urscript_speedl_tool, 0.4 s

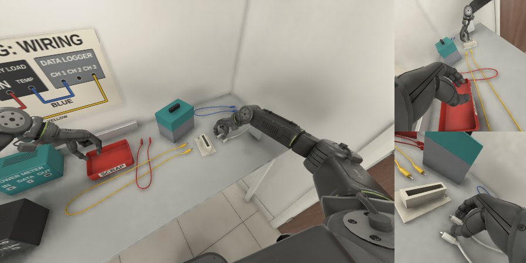R 113 565 519, -14 98 -13, -68 0 73, 24, tips 13 21 105, 20 58 105, 5 58 105, -8 34 56, -18 33 50. L -355 428 305, 18 97 -19, -71 -1 -71, 24, tips 13 -21 104, 20 -58 105, 5 -58 105, -8 -34 55, -18 -33 50. Base. Head -18 46. Camera 582, 0 72 69, 100 0 0

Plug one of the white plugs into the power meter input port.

speedl(in_tool([0.000, 0.001, 0.007, 0.00, 0.00, 0.00]), a=5) # right
rq_move(177) # right
set_thumb([0.000, 0.000, 0.000]) # right
set_index([0.000, 0.000, 0.000]) # right
set_middle([0.000, 0.000, 0.000]) # right
set_ring([0.000, 0.000, 0.000]) # right
set_little([0.000, 0.000, 0.000]) # right
speedl(in_tool([0.000, 0.000, 0.000, 0.00, 0.00, 0.00]), a=5) # left
rq_move(178) # left
set_thumb([0.000, 0.000, 0.000]) # left
set_index([0.000, 0.000, 0.000]) # left
set_middle([0.000, 0.000, 0.000]) # left
set_ring([0.000, 0.000, 0.000]) # left
set_little([0.000, 0.000, 0.000]) # left
set_base([0.000, 0.000, 0.000])
set_head([0.00, 0.00])
